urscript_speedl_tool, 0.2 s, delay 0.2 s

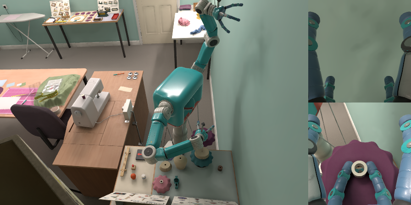R 219 1179 879, 37 52 77, 47 61 -64, 82, tips 0 -73 123, 72 0 123, 0 22 127, -22 0 127. L 391 527 1149, 73 13 -67, -56 -46 -69, 126, tips 0 73 123, 73 0 123, 0 -73 123, -73 0 123. Base. Camera 2326, -8 70 71, 99 11 0

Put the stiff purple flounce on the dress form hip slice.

speedl(in_tool([-0.009, 0.021, 0.013, 0.01, -0.05, -0.01]), a=5) # right
rq_move(97) # right
set_thumb([0.000, 0.000, 0.000]) # right
set_index([0.000, 0.000, 0.000]) # right
set_middle([0.000, 0.000, 0.000]) # right
set_ring([0.000, 0.000, 0.000]) # right
speedl(in_tool([0.000, 0.000, 0.000, 0.00, 0.00, 0.00]), a=5) # left
rq_move(0) # left
set_thumb([0.000, 0.000, 0.000]) # left
set_index([0.000, 0.000, 0.000]) # left
set_middle([0.000, 0.000, 0.000]) # left
set_ring([0.000, 0.000, 0.000]) # left
set_base([0.000, 0.000, 0.00])
